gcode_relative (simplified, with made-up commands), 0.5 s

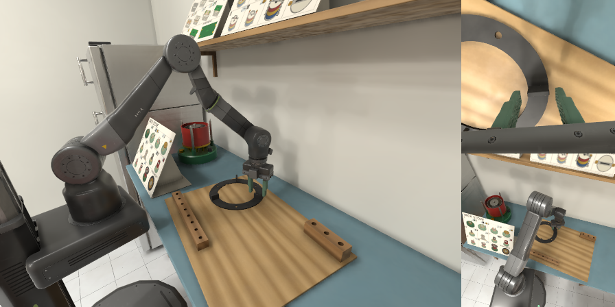R 556 -275 50, 0 0 -100, 23 -97 0, 49. Base. Camera -14 -732 520, 63 67 -39, 72 -70 -4

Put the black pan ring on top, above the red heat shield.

G91 G1 X0.0 Y-0.3 Z-22.2
